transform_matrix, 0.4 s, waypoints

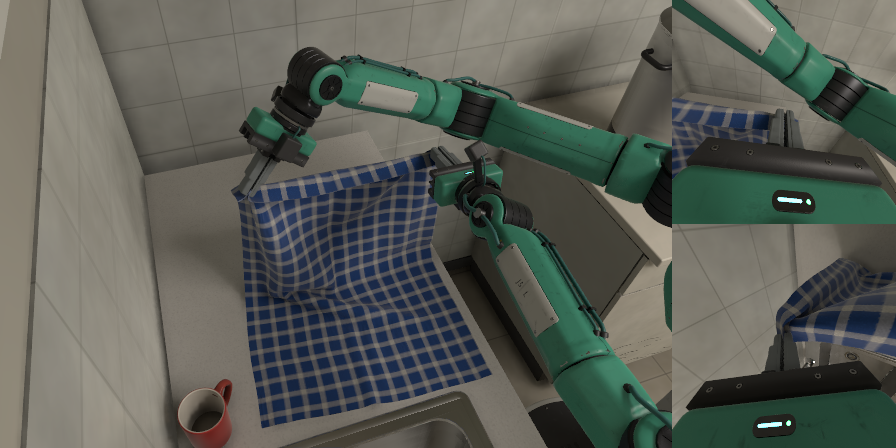R 774 -464 352, 64 23 -73, -75 -1 -66, 2. L 428 -464 332, -1 -98 -19, -100 1 -1, 3. Camera 835 175 973, -21 -63 -75, -95 31 1
right matrix: 0.165 -0.749 0.641 0.774 -0.972 -0.014 0.233 -0.464 -0.166 -0.662 -0.731 0.352; gripper: 0.002
left matrix: -0.006 -1.000 -0.006 0.428 -0.191 0.007 -0.982 -0.464 0.982 -0.005 -0.191 0.332; gripper: 0.003

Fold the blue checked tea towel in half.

right matrix: 0.080 -0.879 0.469 0.775 -0.990 -0.017 0.137 -0.430 -0.112 -0.476 -0.872 0.264; gripper: 0.001
left matrix: -0.011 -1.000 0.001 0.429 -0.323 0.002 -0.946 -0.429 0.946 -0.010 -0.323 0.251; gripper: 0.006
